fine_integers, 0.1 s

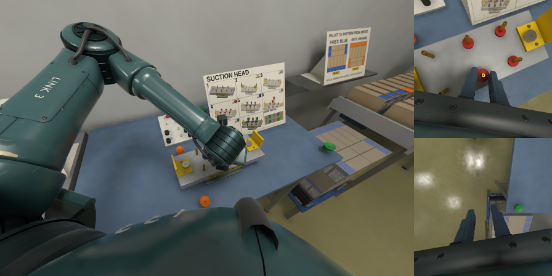R 390 -401 1162, 0 0 -100, 64 77 0, 29. L 388 37 958, 50 2 -87, 5 -100 0, 21. Base. Head 15 46. Camera 107 21 1339, 67 18 -72, 26 -97 0
39031,-40058,116235,-10657,-29533,-36,2875,38834,3651,95760,-30259,-738,-8111,2126,0,0,0,2616,8032

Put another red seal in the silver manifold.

39055,-40058,116221,-10657,-29530,-34,2875,38833,3652,94160,-30263,-736,-8130,36,2,-2,0,2622,8030
